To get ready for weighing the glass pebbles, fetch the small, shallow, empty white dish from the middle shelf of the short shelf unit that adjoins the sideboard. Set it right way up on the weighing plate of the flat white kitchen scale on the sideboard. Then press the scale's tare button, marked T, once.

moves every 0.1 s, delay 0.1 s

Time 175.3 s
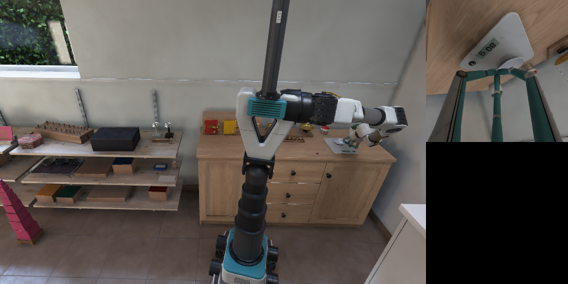C529 R741695605520571567465441573000t500494698i505503698m495503697e694596484

R513494489485485490500t500498502i502501502m498501502
R512494490485485491500t500503499i496497499m504498499e494496518
R511495489486486491500t500501500i500500501m499500501e495502516
R510495490486487492500t500505500i497498501m503498501e493505515
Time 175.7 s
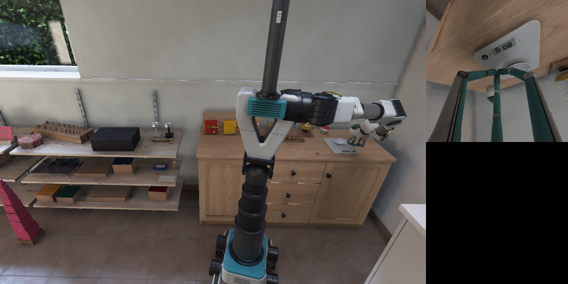C529 R746694601517579558447458573000t500494699i505503699m494503699e694590489

R509495491488489493500t500503501e494507515
R507495493491491494500t500504500i496498500m504498500
R503497495494494496500t500507497i491495496m508495496
Rt500514494i483490492m516491492
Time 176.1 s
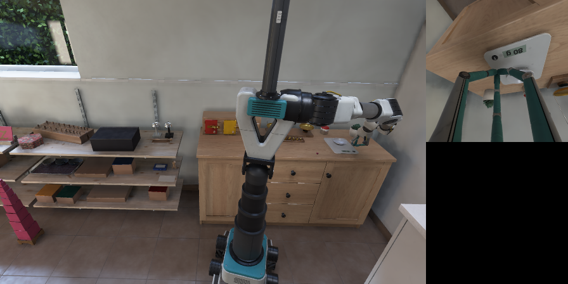C529 R749694598517585550435472570000t500495700i505503701m495503700e692590493

Rt500521491i474485486m525485487
Rt500522490i472483485m527484486
R498498498
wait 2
R498497499
hold
R498499499
R498505498
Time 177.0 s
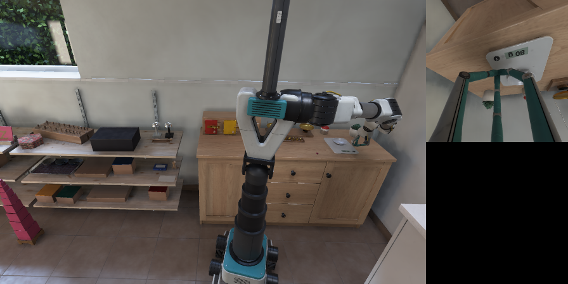C529 R750694597517586549433474570000t500497699i504503700m496503700e692590494

R497512498499500499500
R497518497
R497521497
R498518497
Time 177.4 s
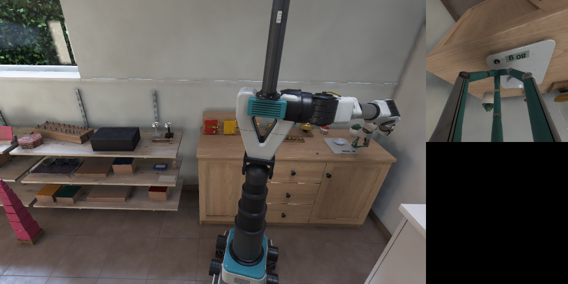C529 R750697597517586548433474570000t500497699i504503700m496503700e691593495

R498513498
R498508499
R497505499
hold
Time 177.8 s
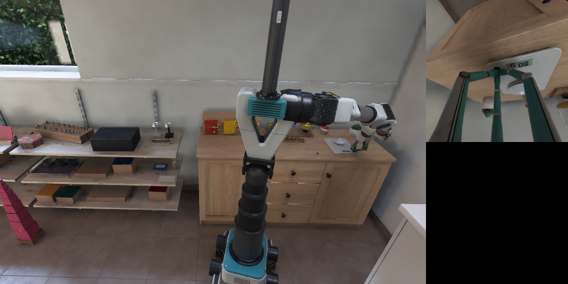C529 R750703597517586548433475570000t500497699i504503700m496503700e689598496

hold
Ri473483485
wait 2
R498493499
R498485498
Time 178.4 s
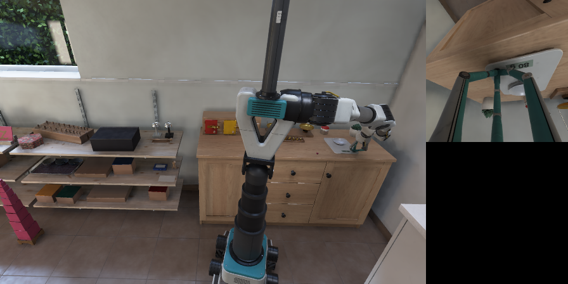C529 R750704597518586548433475570000t500497699i503503700m496503700e689598497

R495474496501500499500t500514494i481488490m519489490
R492463492502500499500t500504498i493494496m508495496e514475478
R485454485504500499500t500492500i506502499m495503499e518468462
R480449480506500498500t500497500i502501499m498501500e519467451
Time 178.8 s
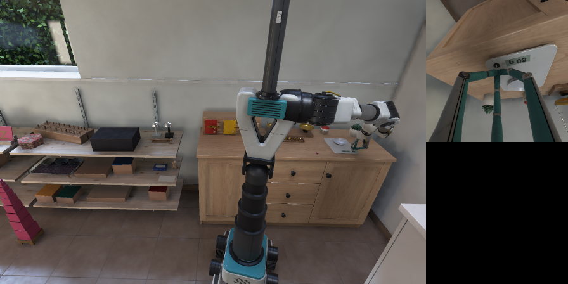C529 R749698596518585549433475570000t500496699i504503700m496503699e692592493

R476450478507500498500t500493500i506503500m494503500e516472446
R477454480507499498500t500496501i504502501m496502501e512480452
R481464484505499498500t500491500i508505500m492504500e507488462
R486473489504499499500t500488500i511506500m489506500e504494473
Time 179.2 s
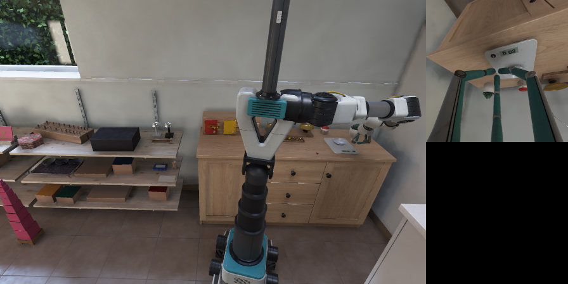C529 R743682590521581555433471568010t500488699i510505699m490506699e698581476

R490484493t500485500i514508500m486508500e502498486
Rt500484500i515509500m485509500e501502495
R496496498500500500500t500484500i515509500m485509500
Rt500483500i515509500m485509500
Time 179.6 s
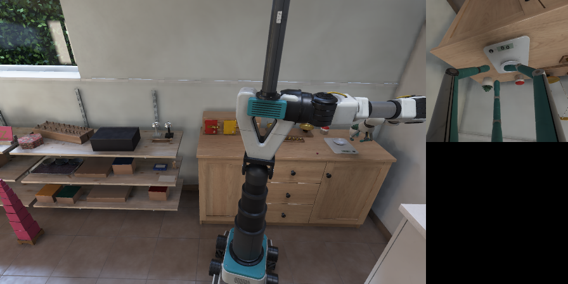C529 R740676587521579558432469566045t500471699i525514700m475514699e699578469

Rt500483500i515509500m485509500
Rt500483500i515509500m485509500
Rt500486500i513507500m487507500
hold
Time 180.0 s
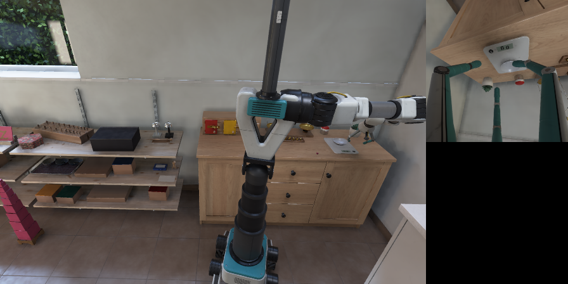C529 R740676587521579558432470566090t500448699i544526700m456526700e699578468

Ri504502500
Rm499501500
hold
hold
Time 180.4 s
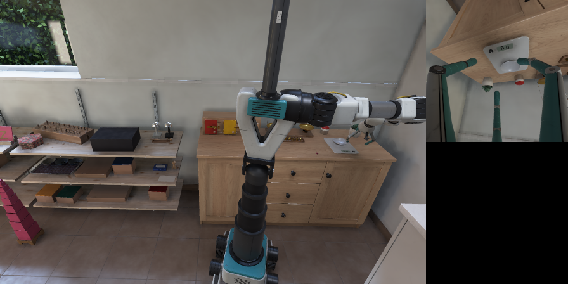C529 R740676587521579558432470566107t500440700i552530700m448530700e699578468

hold
hold
hold
hold
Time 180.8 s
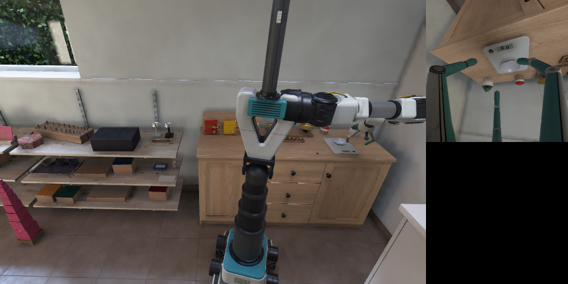C529 R740676587521579558432470566107t500440700i552530700m448530700e699578468

hold
hold
hold
hold
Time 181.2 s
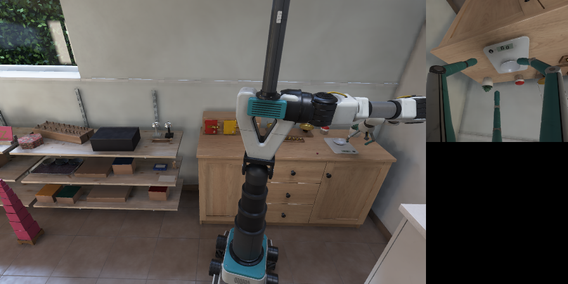C529 R740676587521579558432470566107t500440700i552530700m448530700e699578468

done
